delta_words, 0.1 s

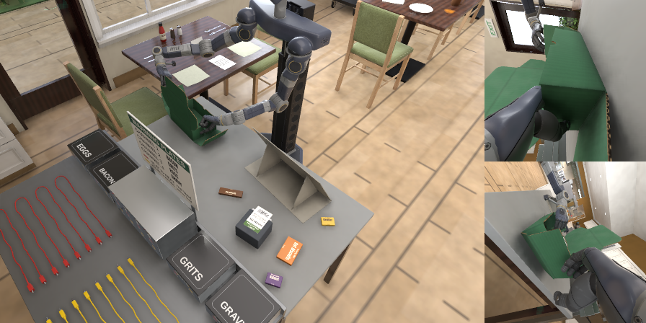R -462 1145 1596, -17 79 -60, 67 -35 -65, 39, tips 15 20 124, 21 74 125, 4 74 125, -12 75 122, -27 77 109. L -229 1215 1307, -67 63 -39, 67 28 -69, 0, tips 11 -41 123, 17 -50 125, 6 -46 63, -10 -43 55, -22 -42 51. Base. Camera 2035, 0 75 67, 100 0 0

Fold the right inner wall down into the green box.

R right 10 down 2 near 19 tipleft 1t500500500i500500500m500500500r500500500l500500500 L down 13 near 1 tipnear 1 open 1t509469484i507532480m501502500r500500500l501501501 B500500500
